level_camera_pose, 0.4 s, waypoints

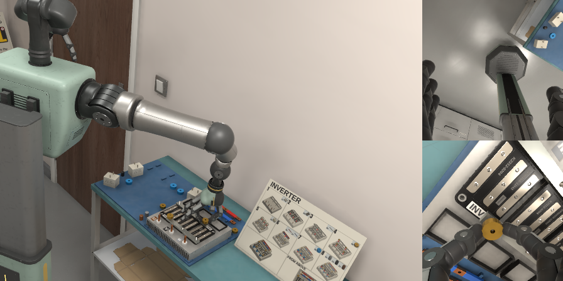R 139 1151 1426, -10 99 -1, -99 -10 -5, 19, tips 0 -19 145, 23 91 138, 0 17 146, -23 91 138. L -523 692 1795, 0 100 0, 94 0 -33, 126, tips 0 76 145, 23 -74 147, 0 -74 147, -23 -74 147. Base. Camera 1239, 7 49 87, 99 -14 0
R535788606490599499401490495019t500500500i500500500m500500500r500500500 L369673699500600500594500467126t500500500i500500500m500500500r500500500 B500500500

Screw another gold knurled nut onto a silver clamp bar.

R534788606493600507432490573005t500508497i500490505m500489496r500490505
